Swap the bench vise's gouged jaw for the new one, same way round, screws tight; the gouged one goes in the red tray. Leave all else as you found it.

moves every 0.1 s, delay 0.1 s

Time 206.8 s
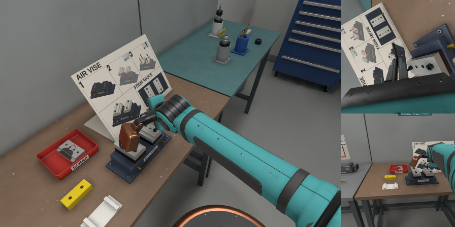C543 R481633393462561570530580447005

R500500502501500500500
R500500501502500501500
R500500501504500502500
R501499500505500503500
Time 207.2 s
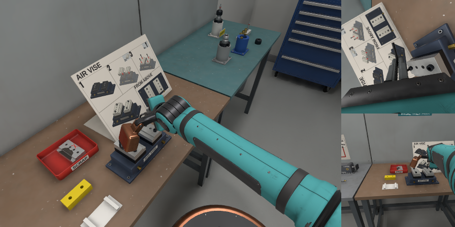C543 R481633394462560570529580448005

R501499499505500503500
R501499499505500503500
R501500499505499503500
R501500499505498502500
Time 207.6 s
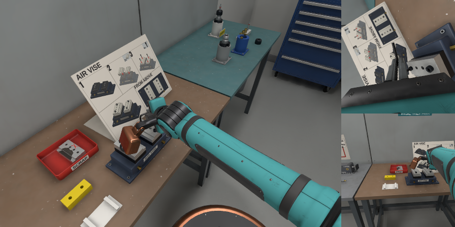C543 R481633393460554574527584453005

R501500499503496502500
R500500500502494501500
R500500501501492501500
R500500502500492500500
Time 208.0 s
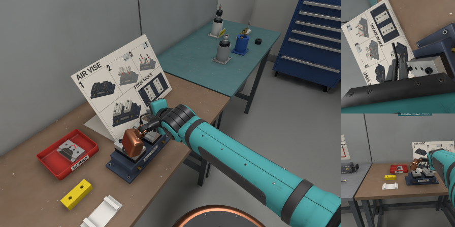C543 R481634393455550574527586457005

R501500500500497500500
R502499499500504499500
R503499497500510499500
R503499496500513500500
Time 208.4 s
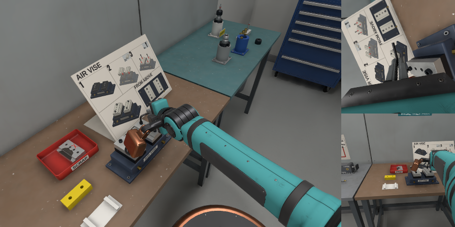C543 R481634393454550573528586458005

R503499496500514500500
R503499496500514501500
R502499498500506500500
R500499501500498501500
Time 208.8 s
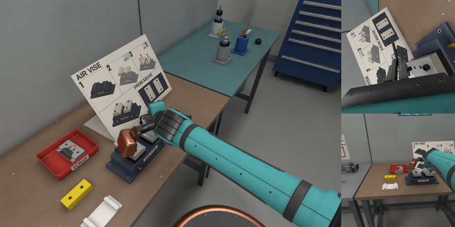C543 R482634392466550579521586454005

hold
hold
hold
hold
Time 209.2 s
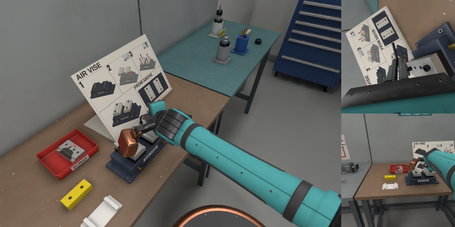C543 R482634392463550578522586455005

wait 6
R500500501500500500514
R500500500500500500511
hold
R501500500
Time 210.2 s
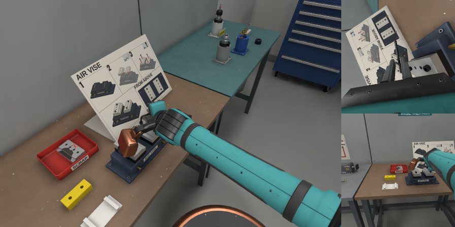C543 R482634392463550578522586455016

R502500501499500500500
R503502502493499499500
R504503503486499499500
R505504504478498497500
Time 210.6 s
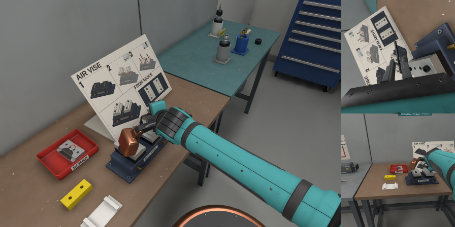C543 R482634393463553576523585452016

R506505504473498495500
R506504503469497491500
R506504502467497487500
R506503502466497485500
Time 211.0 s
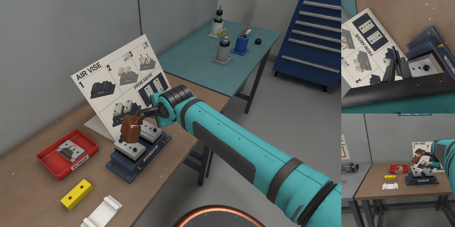C543 R484636394465576556529565430016

R507503502466497483500
R508502502468497484500
R508502501469497484500
R508502501473498486500
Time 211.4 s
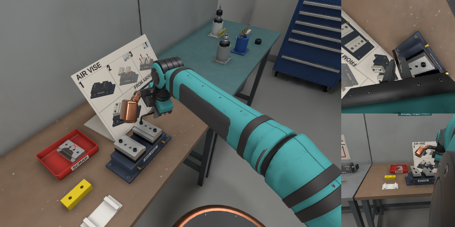C543 R486637394477594526539534414016

R507501501477498488484
R506500500484499491500
hold
hold
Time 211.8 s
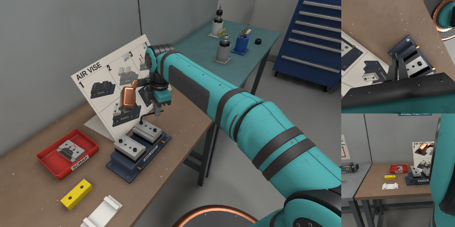C543 R487638395491600497545502411005

hold
hold
R504497491502517495500
R505494483503532491500
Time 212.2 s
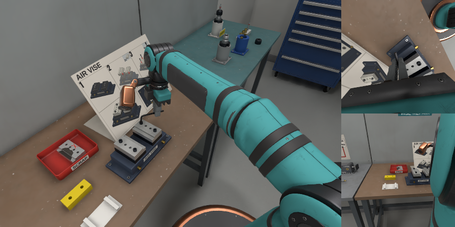C543 R488638394492600496545500411005

R505494475503545491500
R502496472501548495500
R499499471500549499500
R496500472500548501500
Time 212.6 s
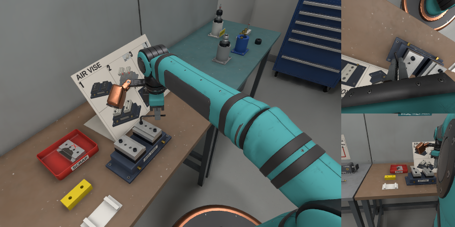C543 R489636387500600500500500400005

R492500473500547501500
R489500474500547501500
R485500476500546501500
R483501478500545502500
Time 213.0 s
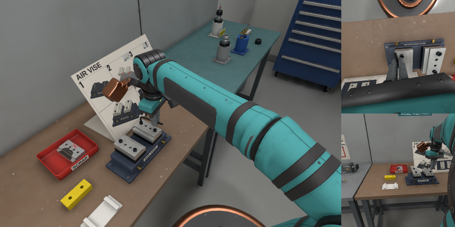C543 R487636379501600501449501414005

R480501481500544502500
R479501483500543502500
R477501486500541502500
R476501489500540502500
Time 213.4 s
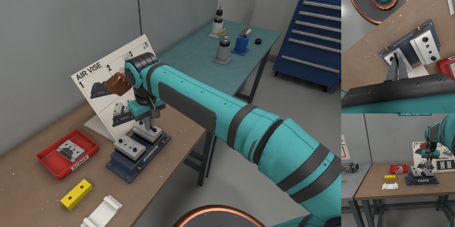C543 R482636374501600501415501447005

R475501492500539502500
R475501495500537502500
R475501497501535502500
R476502499501534502500
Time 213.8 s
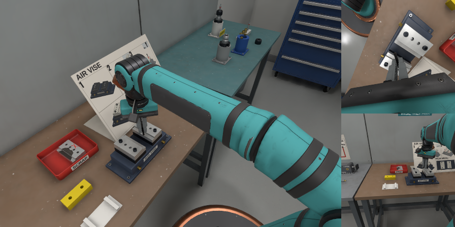C543 R477636372501600500402501481005

R476502501501532502500
R477501503501529502500
R479501504501525502500
R482501505501521502500
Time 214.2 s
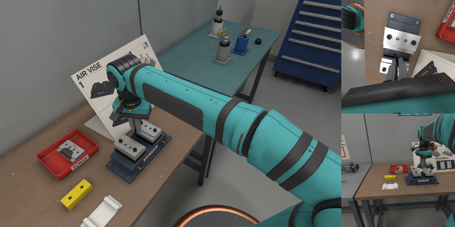C543 R471636372502600500402502519005

R485501504501515502500
hold
hold
R491501503
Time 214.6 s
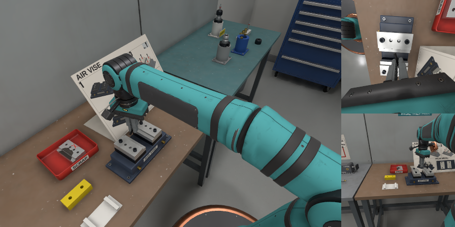C543 R469636372502600500405502532005

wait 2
R499501501501493502500
R506501499501485502500
R507501498501485502500
hold
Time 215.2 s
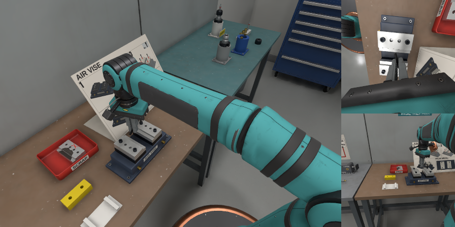C543 R469636372502600500404502529005

hold
hold
hold
hold
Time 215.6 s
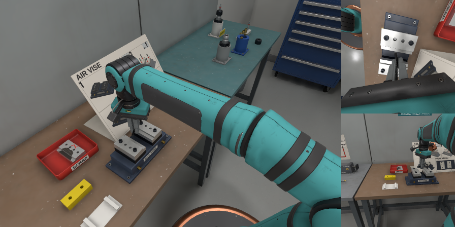C543 R470636372501600500402500518005

hold
R502499499
hold
hold
R502499499
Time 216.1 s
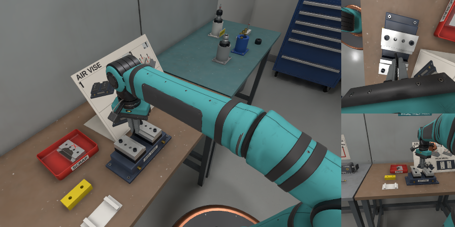C543 R470636372500600501402500518005

hold
hold
R501497500
R501495500
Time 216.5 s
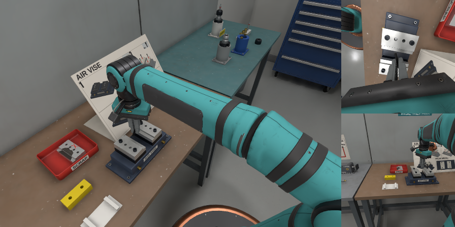C543 R471636372500600501402500518005

R501491500
R504488499500498500500
R516486494500487501500
R531486488500474502500
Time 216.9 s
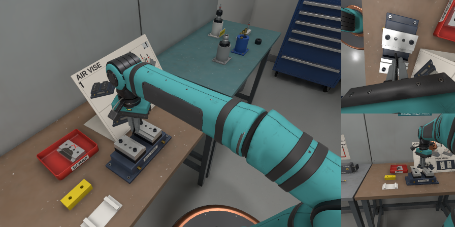C543 R471634372500600500402500518005

R546490483500462504500
R555495482500456506500
R554503485498455508500
R548508489497459509500
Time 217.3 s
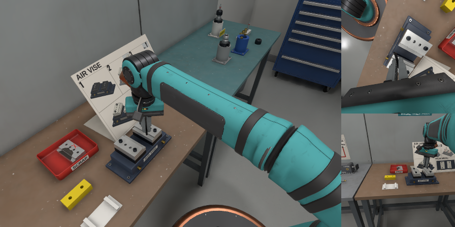C543 R481631368498600500401498488005

R533508494497472507500
R518504497499485504500
hold
hold
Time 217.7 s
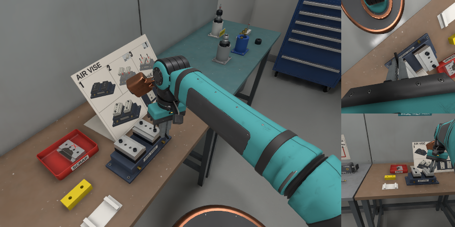C543 R495633365489599494415488449005

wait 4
R500500500
hold
hold
R500501500
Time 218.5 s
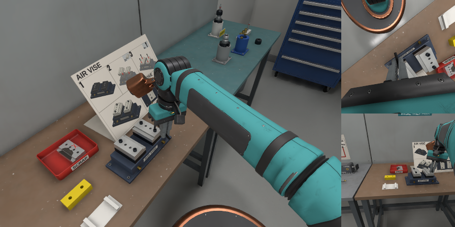C543 R496634365489599494416488447005

R500502500
R500503500
R501503500
R502502500
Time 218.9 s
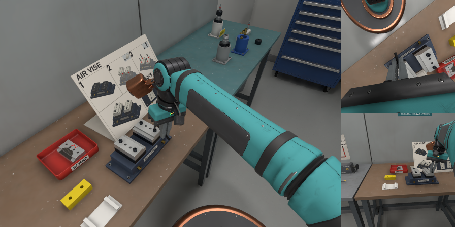C543 R495634365489599494416488447005

R502501501
R502501501500500499500
R502500501501500498500
R501500500502500496500
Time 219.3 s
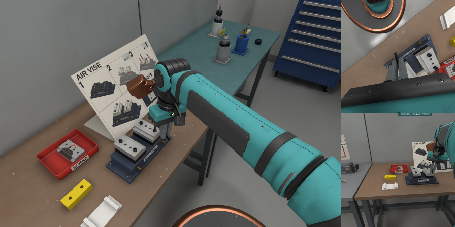C543 R496635365489599494416488447005

R501500500503500495500
R500500500503500495500
R500500500503500495500
R500500499503500495500
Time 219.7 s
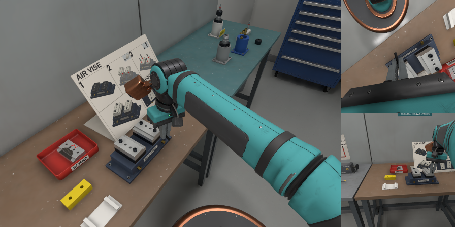C543 R496635365494600497416493446005

R500501499503500495500
R501501500502498497500
R502501501501496498500
R503500502500493499500
